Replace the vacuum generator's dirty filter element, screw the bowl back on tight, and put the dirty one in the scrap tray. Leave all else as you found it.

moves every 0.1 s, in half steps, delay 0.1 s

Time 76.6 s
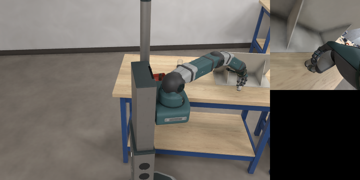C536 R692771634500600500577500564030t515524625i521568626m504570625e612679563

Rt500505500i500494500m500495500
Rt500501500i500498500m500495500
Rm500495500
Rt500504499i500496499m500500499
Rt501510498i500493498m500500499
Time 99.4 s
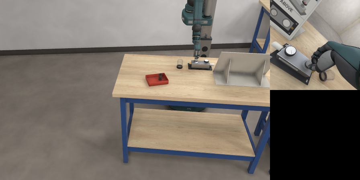C536 R627756722502600499487499401024t515525625i522564626m505565625e631634805

R496466501t500479499i500524499m500521500
R473448498504504499500t500481500i500521500m500519501
R442444495508508501500m500513500
R407464491514514500500
R383492489518518499500m499502500
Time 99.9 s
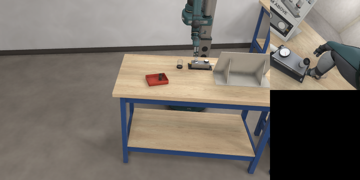C536 R618746721502600503483503402069t515505625i522589626m505588625e626630809

R378510487518516499500
R391518489516514499500
R430528495510508498500
R469532499504504499500
R490520502
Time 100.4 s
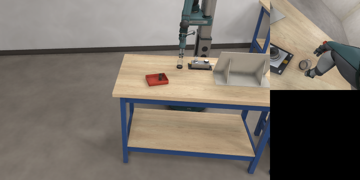C536 R593750719505598517471517406070t515504625i521589626m504589625e616640805

hold
hold
R500500500
hold
hold
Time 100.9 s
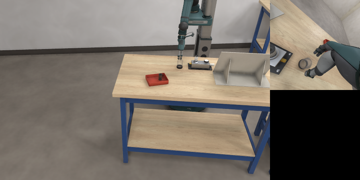C536 R593752719505599516471517406070t515504625i521589626m504589625e615640805

hold
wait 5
R500518500t500504500i500497500m500495500
R500540500
R500566500t500504500i500497500m500495500
R500582500t500504500i500496500m500495500
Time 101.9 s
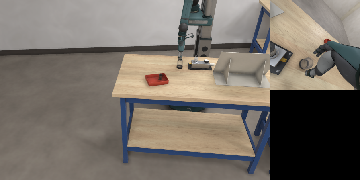C536 R593758719505599516471517406064t515507625i521587626m504585626e615645802

R500574502t500504500m500495500
R500552502t500504500i500496500m500495500
R500526502t500504500i500496500m500495500
Rt500504500i500495500m500495500
Rt500504500i500495500m500494500
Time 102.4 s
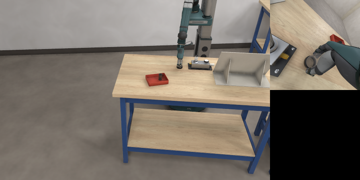C536 R593772719505599516471517406052t515512625i521581626m504578626e614654799

Rt500504500i500495500m500494500
Rt500504500i500494500m500494500
Rt500499500i500494500m500500499
Ri500494500
R500498500t500503499i500498499m500497499
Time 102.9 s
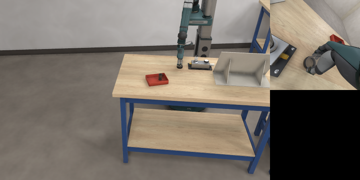C536 R593772719505599516471517406045t515514625i521574626m504573626e614653799

R500482500t500510499i500496499m500495500
R500460500t501515498i499494498m500494499
R500428502t501515498i499492498
R504402501i499491498m501494498
R525392502500496500500
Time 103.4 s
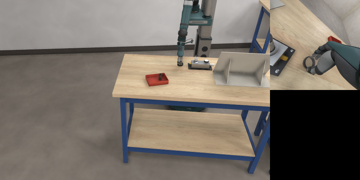C536 R593761719505599516471517406041t515516624i521573625m503572625e615643803

R551398504498490500500
R584426507498486500500
R611452510496482501500
R621472511496478501500
R615486508496480501500
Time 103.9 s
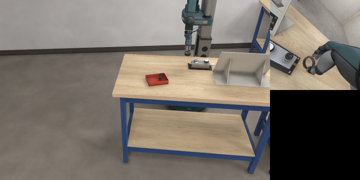C536 R613740721502599513482513403041t515516624i521573625m504572625e627628811

R578508506498488500500
R539526504500494500500
R514522500
hold
hold
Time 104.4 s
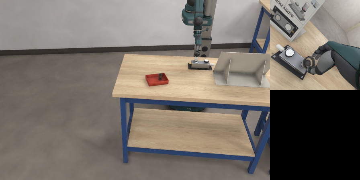C536 R626743722501599512491512401041t515516624i521573625m504572625e631628810

R502498502
hold
R500500500500500500500
hold
hold
R502502498501490506500
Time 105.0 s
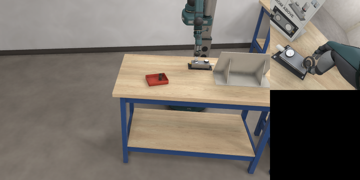C536 R627743722501599512491512401041t515516624i521573625m504572625e631628810

R503510495502480510500
R504526497504480510500
R502542498503486508500
R502550500
R502548500
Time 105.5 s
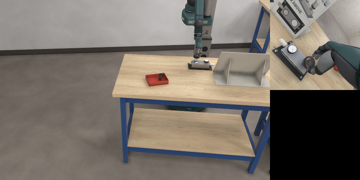C536 R627752721492599514503514401041t515516624i521573625m504572625e632634806

R500534500498500500500
R500522502
R500518502
R500516502t500514498i500492499m500493498
R500508500499506496500
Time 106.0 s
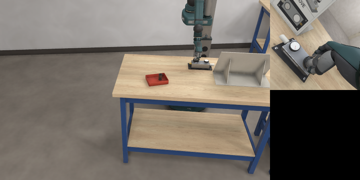C536 R627759721492599513503514401041t515516624i521572625m504572625e631638803

R498502500499514492500
R496500501500526486500
R496500501499534482500
R496502501497532482500
R496500503498526486500
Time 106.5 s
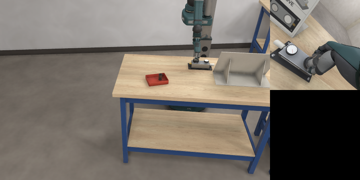C536 R627759721508599512482513403041t514516624i521572625m504572625e630638803

R500500502501516492500
Rt503514498
hold
R502502500500500500500
Rt502511499i500494499m500495499
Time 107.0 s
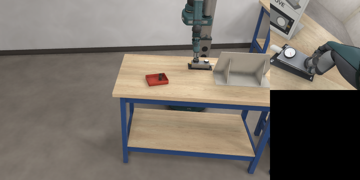C536 R627759721512599511476514404041t514516624i521572626m504572625e630638803

R500500500507508495500t501504500i500498500m500498500
R500498498516520489500t500499500i500501500m500501500
R496496499525534482500t500497500i500503500m500503500
R494494499535548478500t500496500i500505500m500505500
R493494497541554479500t501496500i499509500m500508500
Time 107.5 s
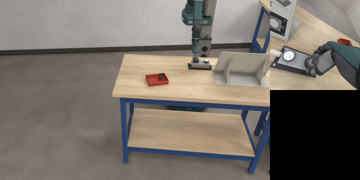C536 R626758721528593523456534417050t514511624i522576626m504576625e629642801

R494494499540558481500t501497500i499508499m501508500
R494494501536566486500t502499500i499505499
R492496503531574489500i500500499m501505500
R493498507519584493500t501506500i500497500m500499500
R496500511508594497500t500512499i500493500m499496500
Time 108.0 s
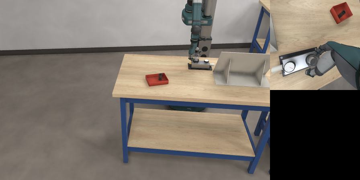C536 R626756721556580519425560472060t515508624i521583625m505584625e627650798

R498500512504598499500t500518499i500490500m499493500
R500500514502598500500t500518498i499488499m500493499
R504502514500598500500m500492499
R506502513500598500500t500515499i499488499
R508502511502596500500i499490499m500493499
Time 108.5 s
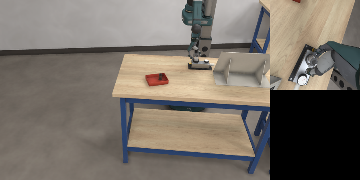C536 R625756722550580467433560544058t516510624i521583625m504583625e629643800

R511502508502594500500t499515499i499489499
R511500508500590500500i499490499
R511500506498582500500t498514499
R511500504498562500500
R509500503498538500500
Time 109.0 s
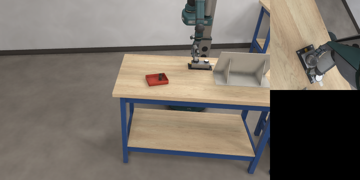C536 R626756723513580442483560578058t516510624i522583625m504583625e633642801

R506500501498518500500
hold
R504500499498500500500
hold
Rt498510500i499493500m500496500
Rt499503500i500498500m500499500
Rt500499500i500501500m500501500
Rt500497500i500504500m500504500
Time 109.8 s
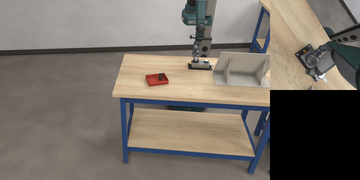C536 R626756723508580441490559580059t517509625i522582625m504582625e633642801

R502500500498500500500t500495500i500506500m500506500
Rt499493500i499509500m500509500
R500500500500496500500t499495500i499506500m500510500
R498502500500486500500t499498500m499511500
R496502499500470500500m499505500
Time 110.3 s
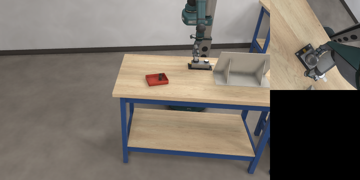C536 R626756723509580441488560579075t516502625i521592625m504591625e633642801

R494498499500448500500m500499500
R493498497498428500500m500497500
R493500495498416500500
R493500493500410500500
R492500491500406500500
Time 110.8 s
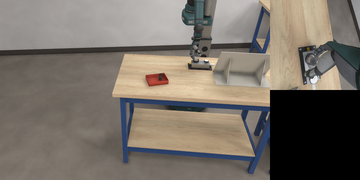C536 R626756723541580456445560558075t516502625i521592625m504592625e630643800

R494500491500404500500
R498500490500402500500
R500500490498402500500
R500500490498402500500
R502500489500402500500
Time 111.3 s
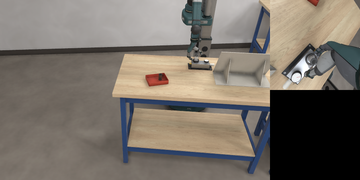C536 R626756722560580506421560492075t516502625i521592625m504592625e627649798

R505500491500400500500
R509500492498398500500
R509500492498396500500
R509500494500396500500
R512500498500396500500
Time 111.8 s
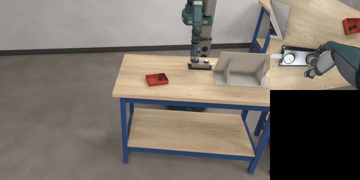C536 R626756721529580552461560430075t516502625i521592625m504592625e628658794

R512500500500394500500
R512500502500394500500
R511500504500394500500
R511500506500394500500
R508500509500396500500
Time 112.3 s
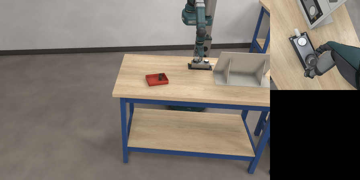C536 R627757721472580553537560429075t516502625i521592625m504592625e633661793

R508500509500396500500
R506500509500396500500
R502500512502396500500
R500500512502396500500
R500500512500398500500
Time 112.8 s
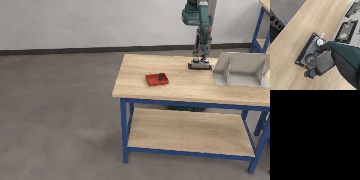C536 R627757722440580506579560492075t516502625i521592625m504592625e637654795

R498498511500402500500
R495498509500406500500
R493500509500416500500
R495500507502436500500
R496500503502458500500
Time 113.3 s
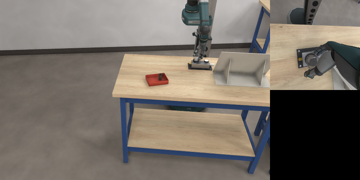C536 R627757723456580458558560555075t516502625i521592625m504592625e637646798

R500500500500480500500
R500500500
R500500502
hold
Rt499504500i500495500m500495500
